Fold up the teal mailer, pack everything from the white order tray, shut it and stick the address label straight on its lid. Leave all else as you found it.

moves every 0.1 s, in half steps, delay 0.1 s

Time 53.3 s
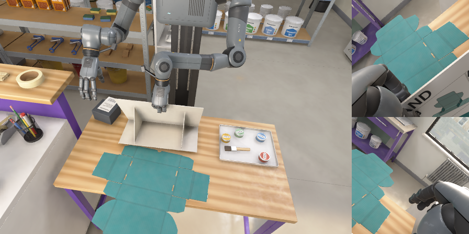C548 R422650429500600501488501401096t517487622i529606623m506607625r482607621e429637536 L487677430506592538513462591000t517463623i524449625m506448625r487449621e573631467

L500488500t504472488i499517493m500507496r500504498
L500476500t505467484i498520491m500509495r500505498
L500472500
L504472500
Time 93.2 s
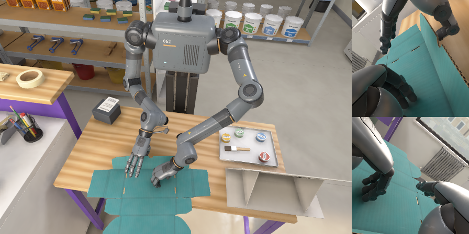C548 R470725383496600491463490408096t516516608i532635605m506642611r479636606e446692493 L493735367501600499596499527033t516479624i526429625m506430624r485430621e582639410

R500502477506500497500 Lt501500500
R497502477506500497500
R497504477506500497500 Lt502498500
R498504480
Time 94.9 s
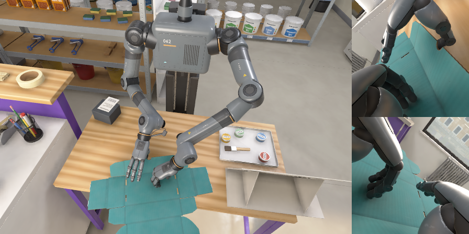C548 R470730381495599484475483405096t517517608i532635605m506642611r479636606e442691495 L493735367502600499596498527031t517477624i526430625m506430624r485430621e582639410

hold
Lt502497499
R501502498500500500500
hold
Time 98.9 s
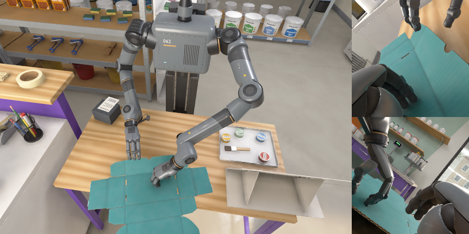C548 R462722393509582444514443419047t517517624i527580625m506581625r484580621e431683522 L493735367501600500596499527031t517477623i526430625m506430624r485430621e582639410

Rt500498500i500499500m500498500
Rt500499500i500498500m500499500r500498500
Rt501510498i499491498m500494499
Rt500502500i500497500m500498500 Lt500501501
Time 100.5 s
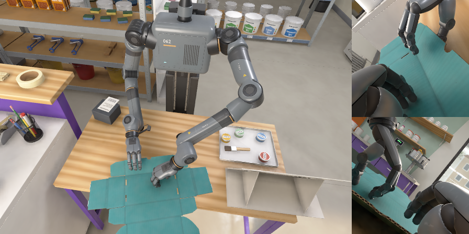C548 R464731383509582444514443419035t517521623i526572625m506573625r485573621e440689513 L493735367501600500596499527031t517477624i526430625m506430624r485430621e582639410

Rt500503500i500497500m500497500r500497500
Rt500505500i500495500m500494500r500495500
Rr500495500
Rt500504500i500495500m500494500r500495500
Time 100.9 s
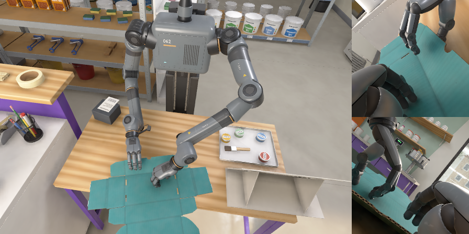C548 R464731383509582444514443419028t517524623i525569625m506569625r485569621e441689513 L493735367501600500596499527031t517477624i526430625m506430624r485430621e582639410

Rt500504500i500495500m500494500r500495500
Ri500495500m500494500r500495500
Rt500498500i499495500m500494500r500495500 Lt499501499
Ri500495500m500494500r500495500 Li500501499
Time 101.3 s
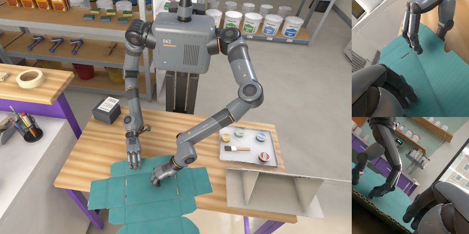C548 R464731383509582444514443419018t517528624i525563625m506562625r486563621e441689513 L493735367501600500596499527031t517477624i526430625m506430624r485430621e582639410

Ri499495500m500494500r500495500
Ri499494500m500494499r500495500
Ri499494500m500494499r500495500
Ri499494500r500495500 Lt500500501i500500501
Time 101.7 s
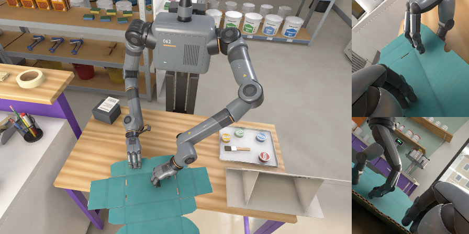C548 R464731383509582444514443419014t517525623i524557625m506555625r487557621e441689513 L493735367501600500596499527031t517477623i526431624m506429624r485430621e582639410

Rt500506500i500497499m500499500r500495500 Lt500499501
Rt501517496i499493496m500497498
Rt500503500i500498499m500501500 Li500499500
Rt501511497i499493498m500497499r500495500
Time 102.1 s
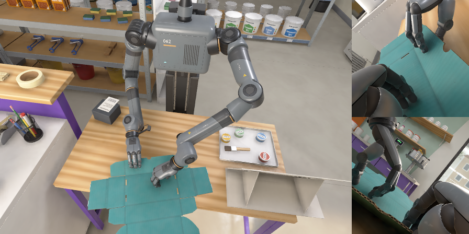C548 R464731383509582444514443419001t517532622i524550623m506551624r487552621e441689513 L493735367501600500596499527030t517477623i526431625m506430624r485430621e582639410

Rt502519493i499487495m500494497
Rt504529488i499483492m500491496
Rt504527488r500494497
Rt504528488i498482491m500492496r501493497
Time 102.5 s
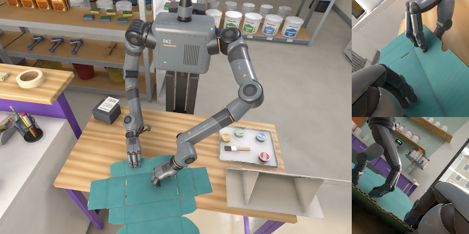C548 R464731383509582444514443419000t517534622i524549624m506550623r487549622e441689513 L493735367501600500596499527030t517476623i526430624m506430624r485430621e582639410

Ri498481491m500491496
hold
Rr500494497 Lt500501501
R500504500 L501506498i500500501
L503490499
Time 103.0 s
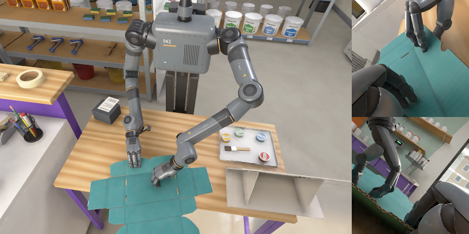C548 R464730383509582443515443419000t517534622i524548624m506549624r487548622e441689513 L493735367501600500596499527030t517476624i526430624m506430624r485430621e582639410

L503474499
L499460497i500500499
R500504504 L499460497t500499499e510472494
R502504520506504501500 L505460496
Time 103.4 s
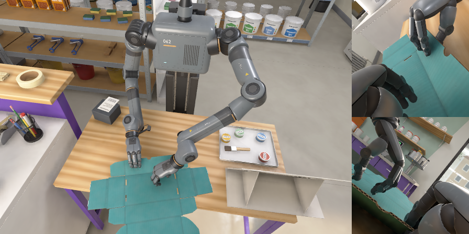C548 R464730383509582443515443419000t517534622i524548624m506549624r487548621e441689513 L493730367501600500596499527031t517477624i526430625m506430624r485430621e584636409

R506504536509508501500 L511460497
R509502545509510501500 L514458499
R509502547511508502500 L516460500
R510504546511508502500 L514460499
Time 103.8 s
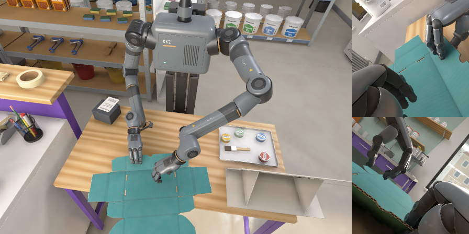C548 R465730389506584446511446417000t517534622i524548624m506548624r487547621e440688519 L496721367501600499596499527030t517476623i526430624m506430624r485430621e588630409

R511504544512510500500 L513462498
R512502542514510499500e480482523 L516470500500496500500
R512502542518508501500e464480514 L520476505500494500500
R510502543521508501500e468484511 L522480510500492500500
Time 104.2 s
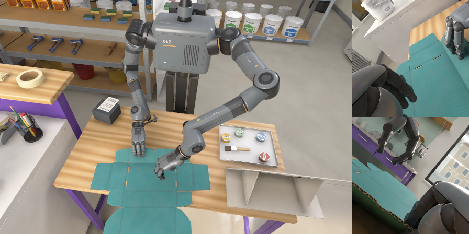C548 R467729398503588452506452413000t517534622i524548624m506548624r487547621e438685525 L499713366501600499596499528030t517476623i526430624m506430624r485430621e593625410

R510502543521510501500i498481490m500493496r500497498e475486511 L521480512500492500500
R511502544521510501500 L522482513503492499500
R511502544522508499500 L521484512503492499500
R512502542522508499500 L519486511500492500500
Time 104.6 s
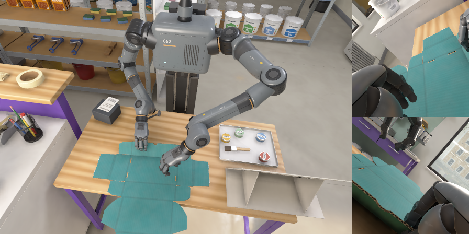C548 R470729407499593463500463407000t517534622i524548624m506548624r487547621e434682528 L504708369501600500594499534030t517476623i526430624m506430624r485430621e599623412

R512502539523508500500 L519486511500492500500
R510502538523508500500 L517490510500492500500
R509504536524506498500 L515492509500494500500
R509504536524506498500 L514492511500494500500
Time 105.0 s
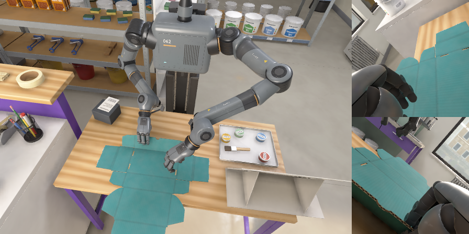C548 R472728416498597477494477403000t517534622i524548624m506549624r487547620e434680531 L508705372501600500592499540030t517476623i526430624m506430624r485430621e605622415

R507504535524506498500 L514492511500494500500
R506504534524506498500 L514496511500494500500
R505504531524506498500 L513496510500492500500
R504504528524504498500i498480490r500498499 L509498508500492500500
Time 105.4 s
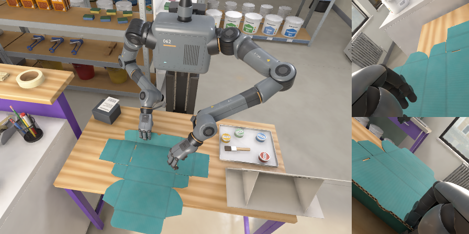C548 R474727423499600492489491401000t517534622i524548624m506549623r487547620e435680531 L511704374501600499590499544030t517476623i526430624m506430624r485430621e609622418

R502504524524500498500 L508500507500494500500
R501504522525500496500 L509500505500494500500
R501506522525500496500e495508481 L508502507501494498500
R502504524524498498500 L508502507501494498500
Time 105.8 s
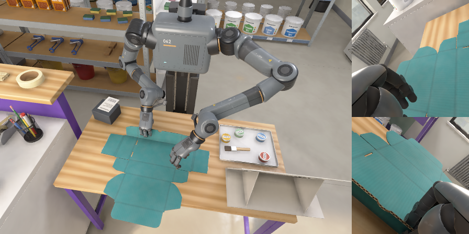C548 R474727429501600507488507401000t517534622i524548624m506549623r487547620e435681530 L513703375501600499587499549030t517476623i526430624m506430624r485430621e612623420

R500504523524500498500 L506500506500494500500
R500504516517500499500
R500504507 L502500501500498500500
hold
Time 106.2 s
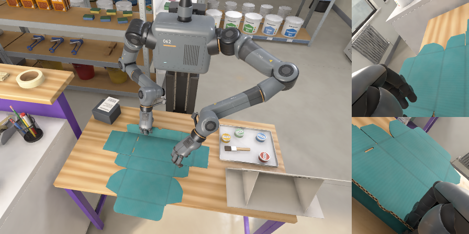C548 R475727433503598520488520403000t517534622i524548624m506548623r487547620e435682528 L515704377501600500585499552030t517476623i526430624m506430624r485430621e613624421

hold
R499504497512500500500i498480489r500499500
R498504492520498498500
R499504490523496497500
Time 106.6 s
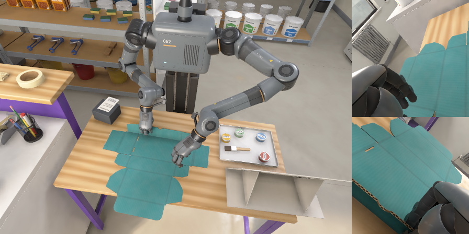C548 R475727433504597523488523403000t517533622i524548624m506548623r487547620e435683526 L515704377502600500585499553030t517476623i526430624m506430624r485430621e613624421

R499502490523496497500
R499502490522498499500
R500504493522500499500
R500504493522500499500
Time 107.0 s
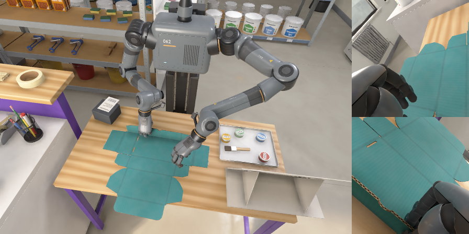C548 R474727431505593538491538408000t517533622i524548624m506548623r487547621e437687517 L515704377502600500585499553030t517476623i526430624m506430624r485430621e613624421

R501504491523500497500
R499504490523500497500
R499502490520498498500
R498502492520498498500
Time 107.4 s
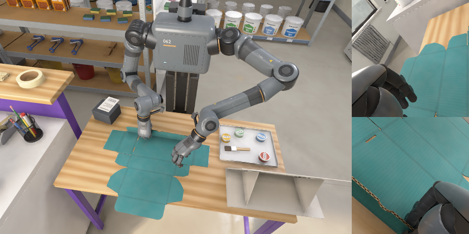C548 R474727430507585552491552415000t517533622i524548624m506548623r487547621e440690508 L515704377502600500585499553030t517476623i526430624m506430624r485430621e613624421

R498504492522500499500
R498506492522500499500
R499506490520500498500
R499506490520500498500
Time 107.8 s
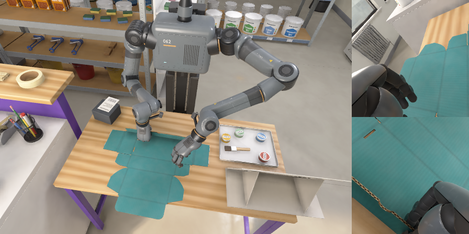C548 R474728428508577564492564424000t517533622i524548624m506548623r487547621e442691500 L515704377502600500585499553030t517476623i526430624m506430624r485430621e613624421

R499504490520498498500
R500502496513498498500
hold
R500500500
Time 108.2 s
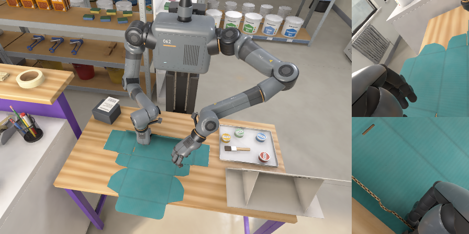C548 R474728427509568573494573432000t517533622i524548624m506548623r487547621e444691493 L515704377502600500585499553030t517476623i526430624m506430624r485430621e613624421

Ri498479489
R500500500499500502500
R500498504487500502500
R501496510475500504500
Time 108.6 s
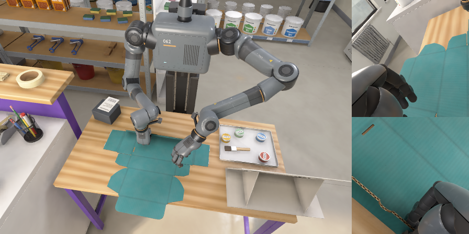C548 R474728427509568572493573432000t517533622i524548624m506548623r487547621e444691493 L515704377502600500585499553030t517476623i526430624m506430624r485430621e613624421

R501494514470500503500
R501492514470498503500
R502494513469498505500
R502496513469500505500
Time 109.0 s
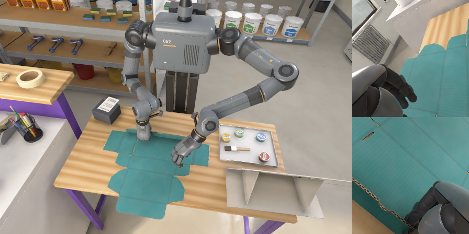C548 R474727428507583556492556418000t517533622i524547624m506548623r487547621e440690505 L515704377502600500585499553030t517476623i526430624m506430624r485430621e613624421

R504496514468500502500
R503496515468500502500
R501498514469500505500
R501498514469500505500
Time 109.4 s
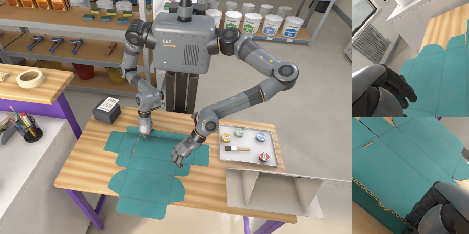C548 R474727431505594534490534406000t517533622i523547624m506548623r487547621e437686519 L515704377502600500585499553030t517476623i526430624m506430624r485430621e613624421

R501500514467500504500
R502500513470500503500
R502502508483500501500
R501502503
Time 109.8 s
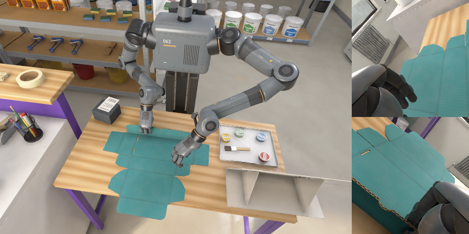C548 R474726433501599510490510401000t517533622i523547624m506547623r487547621e435680532 L515704377502600500585499553030t517476623i526430624m506430624r485430621e613624421

hold
hold
hold
Rt503521493i499484492m500496498r500499500
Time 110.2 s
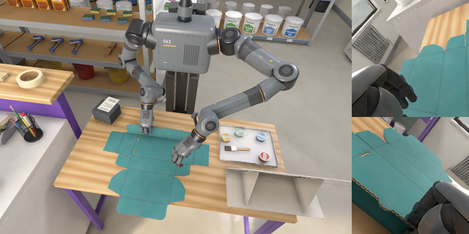C548 R475726433501600508489508401000t517533622i523547624m506547623r487547621e434679533 L515704377502600500585499553030t517476623i526430624m506430624r485430621e613624421

Rt501508498i500494498m500499499r500499500
Rt500499500i500501500m500501500r500501500
Rr500502500
Rt500499499i500504501m500502500r500503500
Rt500500499m500503500r500503500
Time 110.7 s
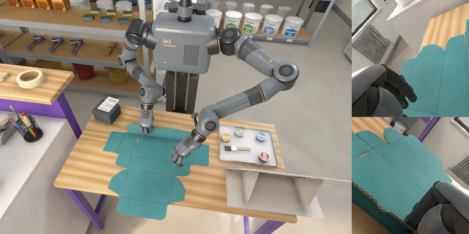C548 R475727433501600508489508401001t516530623i523546623m506548623r487547621e434679533 L515704377502600500585499553030t517476623i526430624m506430624r485430621e613624421

Rt500497500i501510501m500508501r499507500
Rt500491500i502523499m500512500r499514500
Rt501484500i503528498m500515501r498518500
Rt501480500i502524500m500517501r498518500
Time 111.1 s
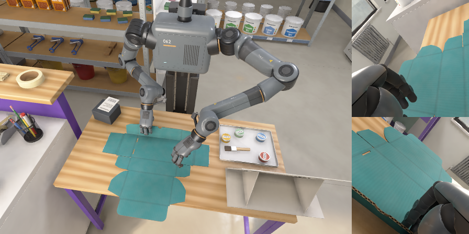C548 R475727433501600508489508401013t516526623i524555624m506556623r487555621e434679533 L515704377502600500585499553030t517476623i526430624m506430624r485430621e613624421

Rt500483500i502519501m500518501r498518501
Rm500519501
Rt500497500r499512500
Rt500501500r499508499
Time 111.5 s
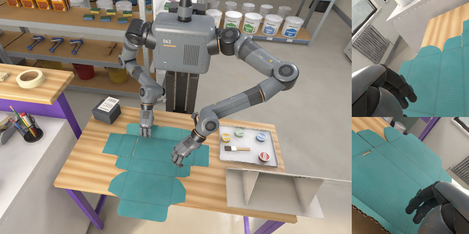C548 R475727433501600508490508401058t517505623i527583624m506577624r485577622e434679533 L515704377502600500585499553030t517476623i526430624m506430624r485430621e613624421

Rt500503501
Rt500504501
hold
hold
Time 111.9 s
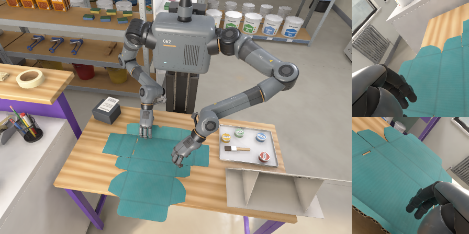C548 R475727433501600508490508401061t517507624i527584624m506584625r484585621e434679533 L515704377502600500585499553030t517476623i526430624m506430624r485430621e613624421

hold
Lt512495501i501487501m500495502r500499500
Lt534481496i503465498m500477504r499486502
Lt549462482i506442484m500444497r496460499
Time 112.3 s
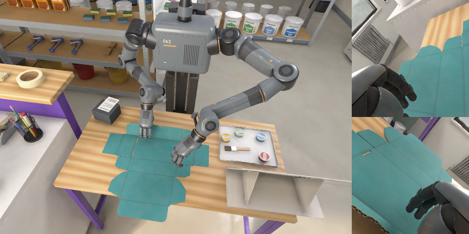C548 R475727433501600508490508401059t517509624i527584624m506584625r484585621e434679533 L515704377502600500585499553033t523474624i526423625m506427626r485429621e613624421

Lt541445465i506444473m500431481r495442487
Lt522456468i504461473m500445475r494443474
Li502481482m500472480
Lt499492494i501491490m500485484r498482483
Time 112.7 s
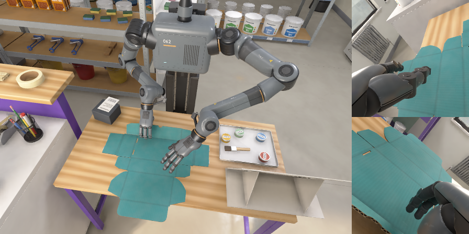C548 R475727433501600508489508401059t517509624i527584624m506584625r484585621e434679533 L515704377502600500585499553048t574421592i533360599m506354609r479365606e613624421

Lt498494496m500492491r499491491
hold
hold
R500500500497502501500t500495500i500505501m500505500r500504500 L489514519500512500500e491496492
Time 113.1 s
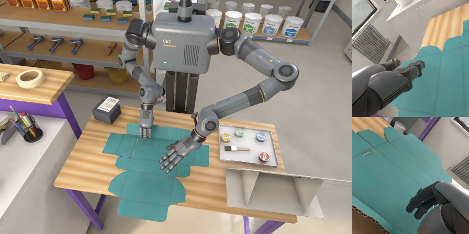C548 R475727433501600508490508401059t517509624i527584624m506584625r484585621e434679533 L515704377502600500585499553048t572413586i534354592m506343597r478352593e613624421

R500498500493502500500t500490500i501511501m500511500r499510500 L477528535501526498500e481496484
R500498500492504502500t500485499i501515500m500515499r499515500e497492510 L471532541502530497500e475502483
R499498502493504500500t500483498i501515499m500517500r499514500e499488509 L469530540502530497500
R499498502493504500500i501511499m500513500r499512500e505490512 L472532539501530498500
